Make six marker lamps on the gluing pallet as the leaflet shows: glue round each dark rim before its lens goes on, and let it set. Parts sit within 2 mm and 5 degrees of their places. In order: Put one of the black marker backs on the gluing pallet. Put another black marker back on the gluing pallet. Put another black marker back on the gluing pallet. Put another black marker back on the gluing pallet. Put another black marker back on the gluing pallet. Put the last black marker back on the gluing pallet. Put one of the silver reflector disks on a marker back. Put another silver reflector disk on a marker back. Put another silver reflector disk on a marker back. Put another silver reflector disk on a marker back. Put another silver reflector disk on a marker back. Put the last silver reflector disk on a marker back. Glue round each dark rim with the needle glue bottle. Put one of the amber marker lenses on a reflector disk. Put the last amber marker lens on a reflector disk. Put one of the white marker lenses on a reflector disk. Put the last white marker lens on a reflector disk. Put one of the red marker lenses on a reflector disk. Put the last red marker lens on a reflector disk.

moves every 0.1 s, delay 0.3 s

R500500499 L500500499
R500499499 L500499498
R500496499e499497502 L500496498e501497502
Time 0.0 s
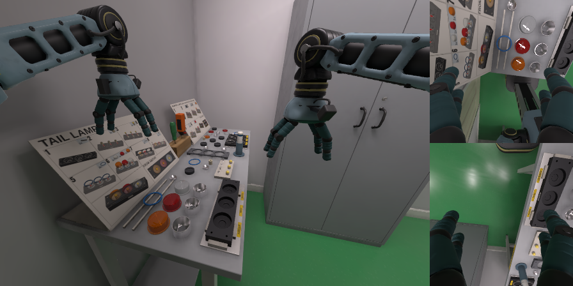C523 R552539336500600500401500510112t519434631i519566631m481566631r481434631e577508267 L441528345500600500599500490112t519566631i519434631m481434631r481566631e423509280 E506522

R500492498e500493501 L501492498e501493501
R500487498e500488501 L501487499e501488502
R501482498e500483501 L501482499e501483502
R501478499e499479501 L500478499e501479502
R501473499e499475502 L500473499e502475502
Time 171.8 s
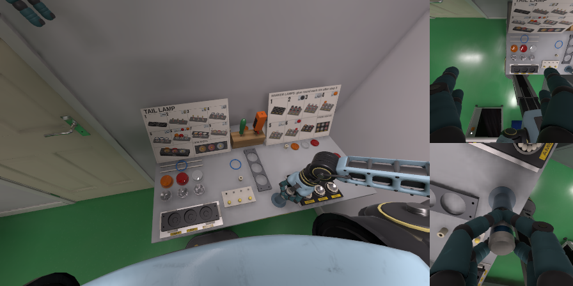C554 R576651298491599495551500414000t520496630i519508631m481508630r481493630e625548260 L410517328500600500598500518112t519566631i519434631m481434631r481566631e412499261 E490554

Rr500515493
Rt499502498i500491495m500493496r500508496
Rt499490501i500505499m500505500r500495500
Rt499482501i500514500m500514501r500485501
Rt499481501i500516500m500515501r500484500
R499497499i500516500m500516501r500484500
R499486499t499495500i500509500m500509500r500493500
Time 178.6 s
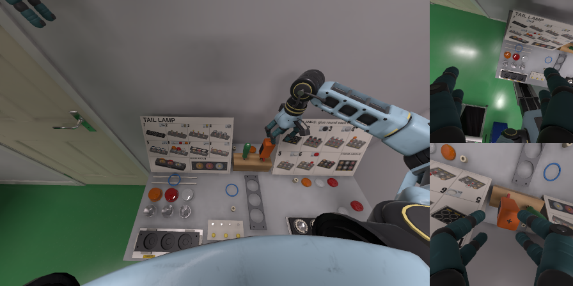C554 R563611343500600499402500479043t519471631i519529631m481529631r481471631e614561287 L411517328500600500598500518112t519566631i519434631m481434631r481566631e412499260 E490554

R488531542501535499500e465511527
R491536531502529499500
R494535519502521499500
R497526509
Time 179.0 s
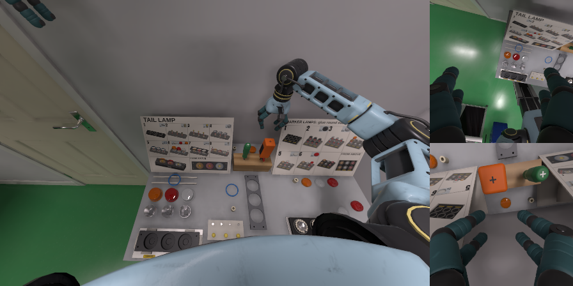C554 R558613360500600499402500521043t519471631i519529631m481529631r481471631e602566299 L411517328500600500598500518112t519566631i519434631m481434631r481566631e412499260 E490554

R499515503502506500500
hold
hold
hold
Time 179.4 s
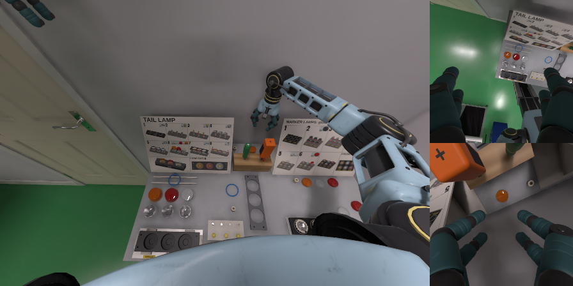C554 R556624368500600499411501546043t519471631i519529631m481529631r481471631e596569303 L411517328500600500598500518112t519566631i519434631m481434631r481566631e412499260 E490554

R500500499
hold
Re499493503
Re501485504
Re501478506
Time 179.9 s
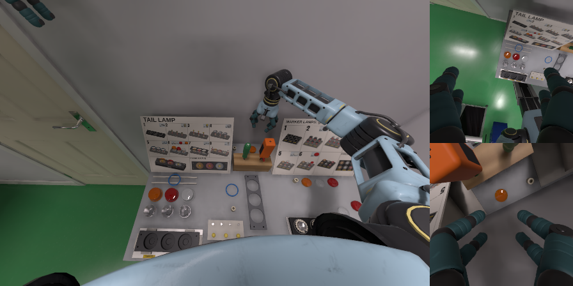C554 R556625369500600500412500547043t519471631i519529631m481529631r481471631e595570303 L411517328500600500598500518112t519566631i519434631m481434631r481566631e412499260 E490554

Re501476506
hold
hold
hold
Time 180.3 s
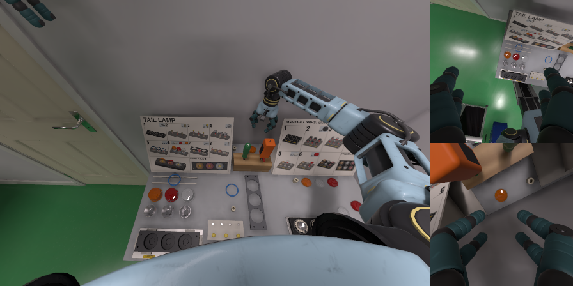C554 R556626369500600500412500547043t519471631i519529631m481529631r481471631e596566303 L411517328500600500598500518112t519566631i519434631m481434631r481566631e412499260 E490554

hold
hold
hold
R500511498
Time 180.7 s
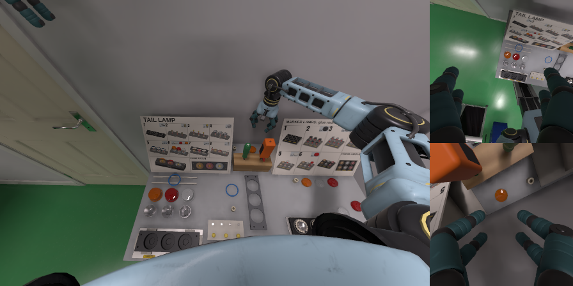C554 R556626369500600500412500547043t519471631i519529631m481529631r481471631e597562304 L411517328500600500598500518112t519566631i519434631m481434631r481566631e412499260 E490554

R500523498
R499535498
R499541498500500500500e490512504
R499544498
R500543498
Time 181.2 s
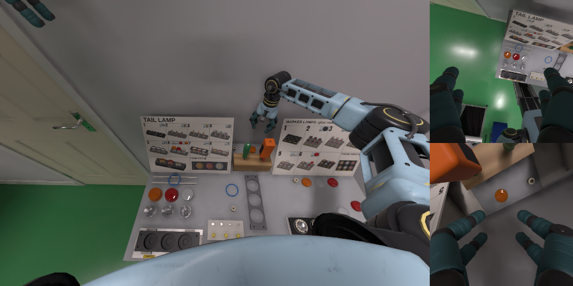C554 R556628369500600500412500547043t519471631i519529631m481529631r481471631e596563304 L411517328500600500598500518112t519566631i519434631m481434631r481566631e412499260 E490554

R500542497
R500540498
R500539498
R500537498
